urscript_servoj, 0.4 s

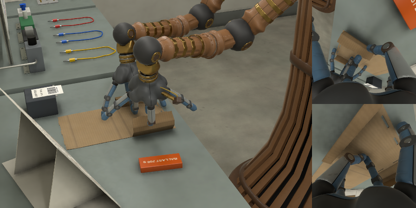R joints 15 32 -42 77 33 -94 -62, 718 -39 19, 0 25 -97, 0 97 25, 0, tips 0 -3 177, 116 0 177, 0 9 180, -115 0 177. L joints -34 42 59 82 -20 -116 -123, 719 168 100, -8 -32 -94, 19 92 -33, 29, tips 0 24 179, 146 0 157, 0 -24 179, -146 0 158. Torso joints 462. Base. Camera 1083 1423 847, -26 -84 -47, -95 32 -4
servoj([0.2579, 0.5500, -0.7305, 1.3446, 0.5838, -1.6402, -1.0757]) # right
rq_move(255) # right
set_thumb([0.000, -0.003, 0.177]) # right
set_index([0.116, 0.000, 0.177]) # right
set_middle([0.000, 0.009, 0.180]) # right
set_ring([-0.115, 0.000, 0.177]) # right
servoj([-0.5895, 0.7354, 1.0290, 1.4288, -0.3495, -2.0186, -2.1483]) # left
rq_move(217) # left
set_thumb([0.000, 0.024, 0.179]) # left
set_index([0.146, 0.000, 0.157]) # left
set_middle([0.000, -0.024, 0.179]) # left
set_ring([-0.146, 0.000, 0.158]) # left
set_torso([0.462])
set_base([0.000, 0.000, 0.0000])

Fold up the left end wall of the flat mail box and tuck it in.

servoj([0.2533, 0.5477, -0.7337, 1.3272, 0.5800, -1.6264, -1.0782]) # right
rq_move(254) # right
set_thumb([0.000, 0.015, 0.164]) # right
set_middle([0.000, -0.025, 0.154]) # right
set_ring([-0.116, 0.000, 0.177]) # right
servoj([-0.5055, 0.9149, 1.3019, 1.2172, -0.5442, -2.0110, -2.4864]) # left
set_index([0.145, 0.000, 0.158]) # left
set_middle([0.000, -0.024, 0.178]) # left
set_ring([-0.146, 0.000, 0.157]) # left
